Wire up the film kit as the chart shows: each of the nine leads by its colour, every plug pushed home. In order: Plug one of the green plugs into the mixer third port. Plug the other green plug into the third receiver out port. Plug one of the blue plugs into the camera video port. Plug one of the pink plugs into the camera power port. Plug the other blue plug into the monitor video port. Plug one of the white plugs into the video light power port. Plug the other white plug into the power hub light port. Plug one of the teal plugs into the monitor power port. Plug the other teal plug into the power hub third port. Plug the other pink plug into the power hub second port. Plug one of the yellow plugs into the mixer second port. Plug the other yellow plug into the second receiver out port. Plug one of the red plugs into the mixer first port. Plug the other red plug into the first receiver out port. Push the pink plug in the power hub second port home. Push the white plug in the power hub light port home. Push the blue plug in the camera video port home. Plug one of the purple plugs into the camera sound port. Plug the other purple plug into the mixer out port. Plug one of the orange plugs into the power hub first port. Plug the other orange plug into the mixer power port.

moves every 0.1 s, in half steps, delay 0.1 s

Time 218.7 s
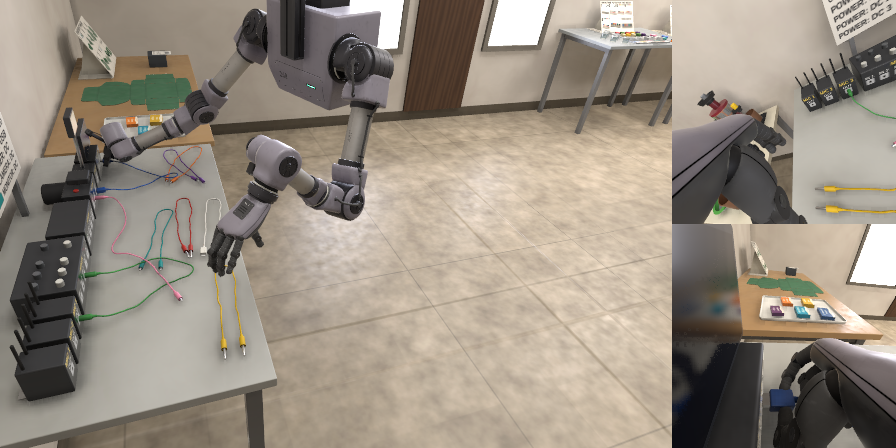C535 R296720649453588500507503600005t512531607i522559610m505545563r488543556l472540551e394654634 L454661448500600500573500569096t515512623i526394624m505394625r484394622l460398603e513663511

hold
R495498499
R493498500
R492498498
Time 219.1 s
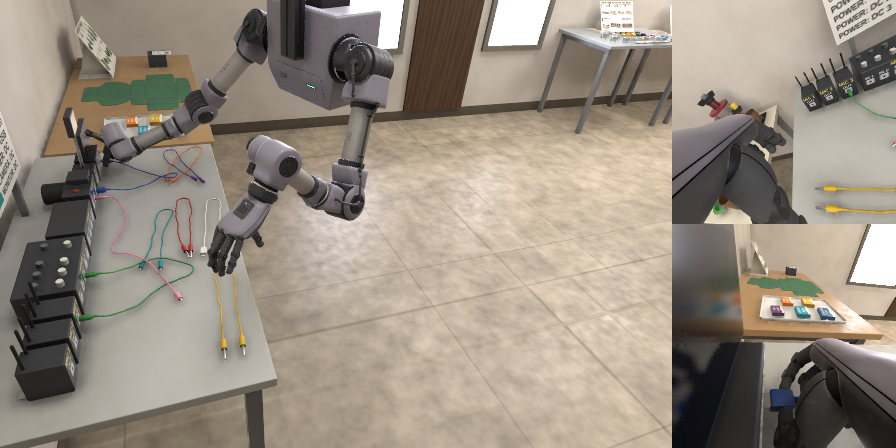C535 R295720649453588500507503600005t512531607i522559610m505545563r488543556l472540551e393653634 L454661448500600500573500569096t515512623i526394624m505394625r484394622l460398603e513663511

R499498498
hold
hold
hold
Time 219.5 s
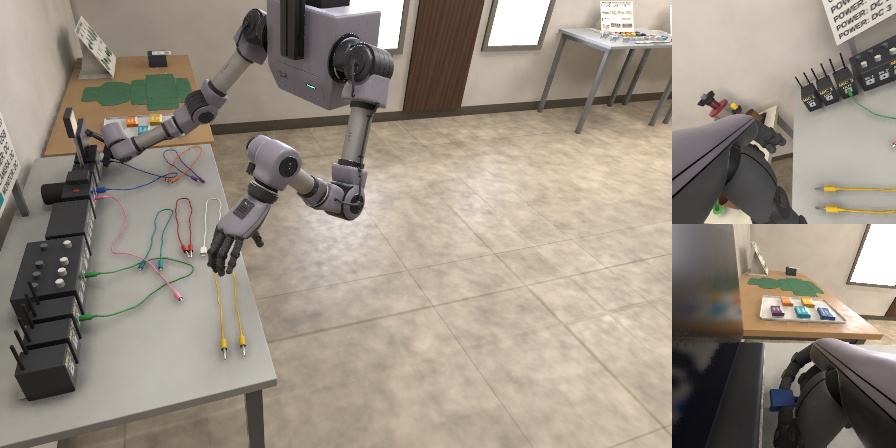C535 R295720649453588500507503600005t512531607i522559610m505545563r488543556l472540551e394654634 L454661448500600500573500569096t515512623i526394624m505394625r484394622l460398603e513663511

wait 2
R497498499
R496496500
R495496499
R495496499
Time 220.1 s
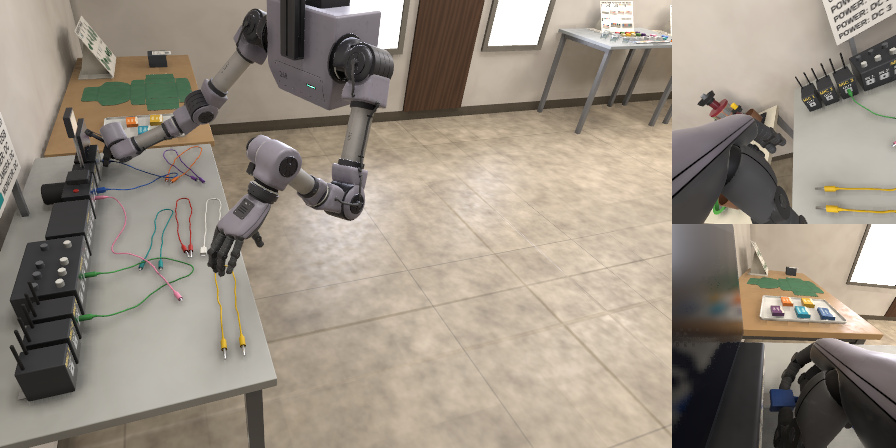C535 R295720649453588500507503600005t512531607i522559610m505545563r488543556l472540551e393653634 L454661448500600500573500569096t515512623i526394624m505394625r484394622l460398603e513663511

R492496498
R492494498
R491494496
R488494495
